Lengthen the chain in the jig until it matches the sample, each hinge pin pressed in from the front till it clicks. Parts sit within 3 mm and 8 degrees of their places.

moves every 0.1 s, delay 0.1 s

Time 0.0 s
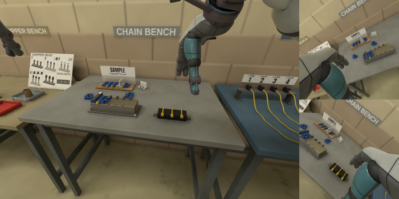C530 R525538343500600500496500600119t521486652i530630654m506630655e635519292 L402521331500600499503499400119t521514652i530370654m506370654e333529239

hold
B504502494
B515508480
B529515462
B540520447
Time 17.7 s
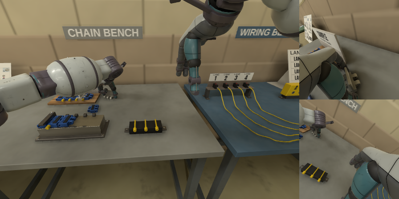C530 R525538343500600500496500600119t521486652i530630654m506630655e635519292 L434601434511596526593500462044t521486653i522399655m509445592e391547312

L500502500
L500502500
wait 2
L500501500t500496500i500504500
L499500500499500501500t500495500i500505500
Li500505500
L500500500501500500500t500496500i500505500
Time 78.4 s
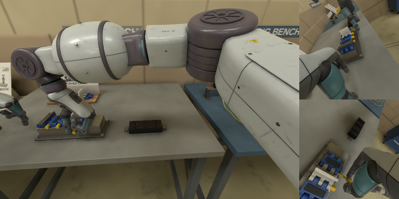C530 R428588339463592490593537503005t522540653i524576655m509554591e532514323 L358593352500600500407500464043t521486653i521399655m509446593e331541236

R501500489501498500500e501486496
R500499493m500500501e500490497
Re500497499
hold
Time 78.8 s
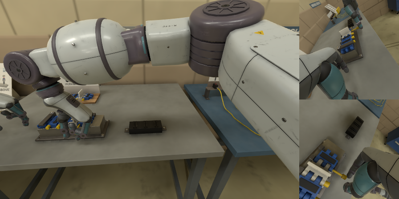C530 R429589335463593491593537506005t522540653i524576655m508554593e532511322 L358593352500600500407500464043t521486653i521399655m509446593e331541236

hold
Rt500501500i500498500
R499499499t499505500i500495500
R499498499t500505500
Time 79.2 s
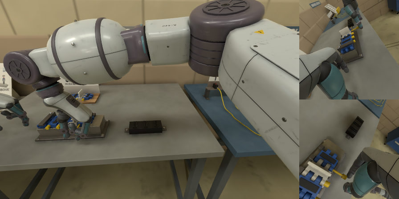C530 R429589335463593490593537506004t522540653i524576655m508554593e532511322 L358593352500600500407500464043t521486653i521399655m509446593e331541236

R498497499t500504500i501495500
R498497500t500504500i501495500
R498498502t500504500i501495500
R499499504t500504500i501495500e500504501
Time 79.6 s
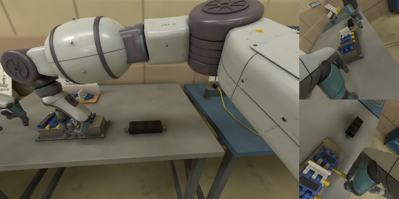C530 R428588335463593490593537506000t522546653i525570655m508554593e531510322 L358593352500600500407500464043t521486653i521399655m509446593e331541236

R499500506t500504500i500497500e502510503
R500501507t500504499i500495498e501512504
R500500507t501514495i502484494m500500497e500509503
R499501508t502517494i504481493m500499496e499504501
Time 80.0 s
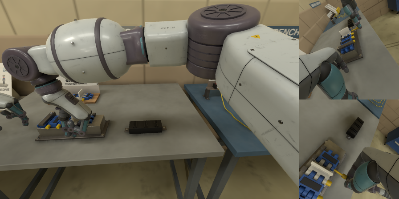C530 R428587337463593490593537506000t521549653i525567656m508554593e531513323 L358593352500600500407500464043t521486653i521399655m509446593e331541236

R499501507t501509497i502489497m500500496
R499500508t500501499i500496499m500500496
R500500510m500500496
R500501511i501497499m500500496
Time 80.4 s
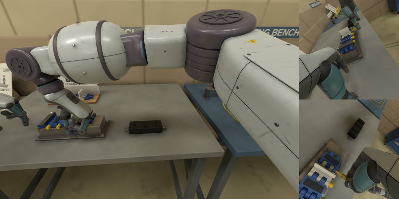C530 R427587339464593490593537505000t521550653i525566655m508554588e531515323 L358593352500600500407500464043t521486653i521399655m509446593e331541237

R499501511i501496499m500501498
R499501510m500501500
R499501510
R499501510
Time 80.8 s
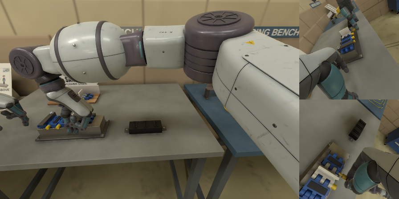C530 R427587341463593490593537505000t521549653i525566655m508555584e530515323 L358593352500600500407500464043t521486653i521399655m509446593e331541236

R499501510
R499501510
R499501510
R499501510t500504499
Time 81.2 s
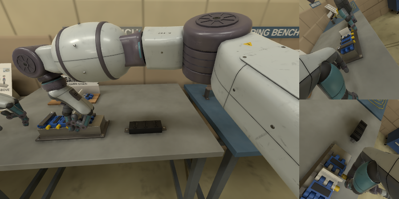C530 R427587344464593490593537505000t521549653i525566656m508555585e529516323 L358593352500600500407500464043t521486653i521399655m509446593e331541236

hold
R500502506
hold
hold
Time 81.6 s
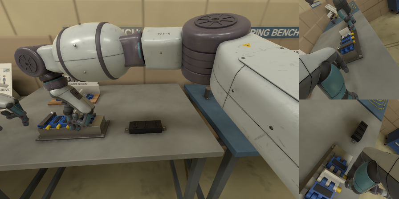C530 R427587345464593490593537505000t521550652i525567656m508555585e529516324 L358593352500600500407500464043t521486653i521399655m509446593e331541237

R502495499t501503500 L498489501500498500500
R506487493500497500500t501497501i500501500m500499502 L495475501500496500500
R513475490500493500500t501487501i499513501m500499505 L488463500500491500500
R519466489500489501500t500482500i497519501m500500507e523479497 L482459498500485500500
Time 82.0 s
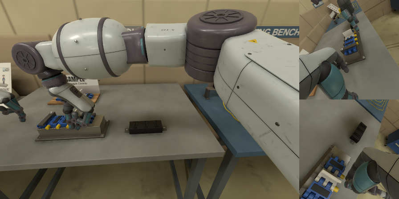C530 R429584343464593489593537508000t521547653i525566655m508554586e531514323 L357586352500600500408500460043t521486653i521399655m509446593e331541235

R523461491500487500500t500484499i497520500e526475495 L479458496500483499500
R525461493500486500500t500492500i498514499 L479463497500483500500
R523464495500487500500t500497500i500505498m500500501 L483471499500486500500
R521468496499488499500 L488480500500490500500
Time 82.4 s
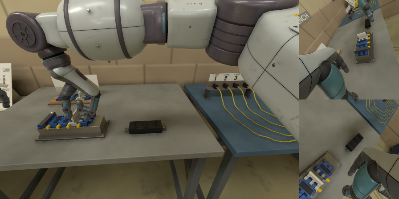C530 R438568339466592483589538525020t521531653i522587656m508555592e542505322 L348570351500600500420500439043t521486653i521399655m509446593e330539231

R516474497499490499500i500499499 L493490500500495500500
R511481498499493500500
R506490499500496500500
L500500500
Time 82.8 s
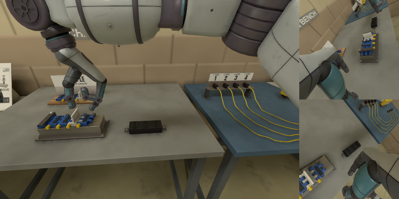C530 R445558338468592479585538536020t521530653i523586655m508554593e550500320 L346566351500600500425500434043t521486653i521399655m509446593e329538229

hold
R499501500
hold
hold
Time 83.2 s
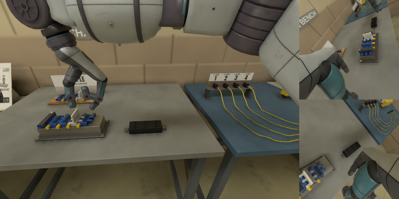C530 R445558338469593479585537537020t521530653i523586655m508554593e550500320 L346566351500600500424500434043t521486653i521399655m509446593e330538229

hold
R500500499
hold
hold
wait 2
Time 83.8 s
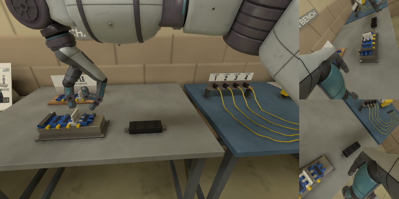C530 R445558337469593479585537537020t521530653i523586655m508554593e550500320 L346566351500600500424500435043t521486653i521399655m509446593e329538229

hold
hold
hold
hold
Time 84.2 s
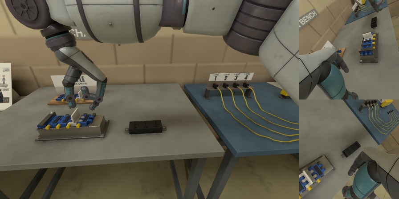C530 R445558337469593479585537537020t521530653i523586655m508554593e550500320 L346566351500600500424500435043t521486653i521399655m509446593e329538229

hold
hold
hold
hold
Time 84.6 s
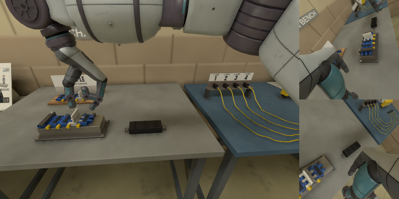C530 R445558337469593479585537537020t521530653i523586655m508554593e550500320 L346566351500600500424500435043t521486653i521399655m509446593e329538229

done
